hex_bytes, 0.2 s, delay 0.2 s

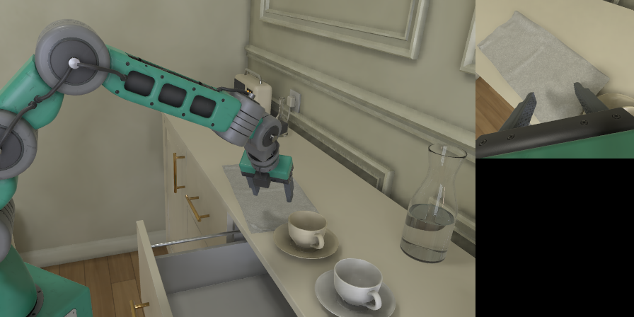R 106 485 929, 22 82 52, 93 -1 -36, 76. Camera 1418, 2 39 92, 100 -4 0

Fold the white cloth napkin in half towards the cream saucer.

7DB7EE7FF8C17196A6504
